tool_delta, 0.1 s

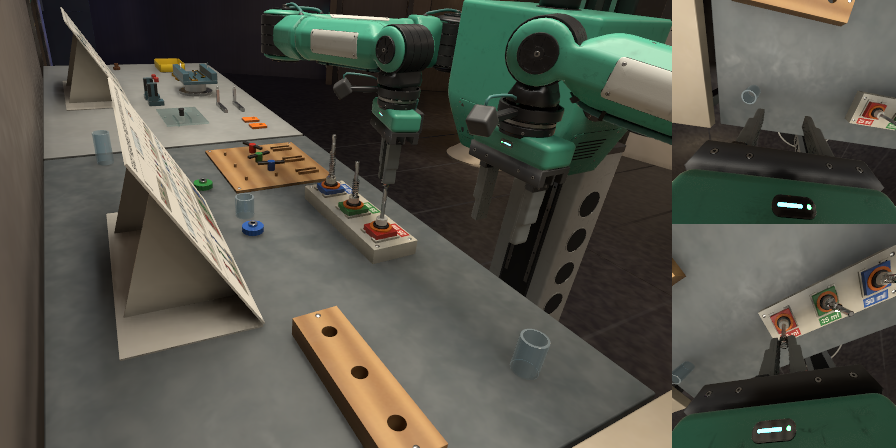R 112 311 766, 0 100 0, -23 0 97, 13. L 229 269 531, 0 100 0, -47 0 88, 57. Base. Camera 453, 3 48 88, 100 -7 0

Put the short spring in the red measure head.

R499499503500500500487 B500500500
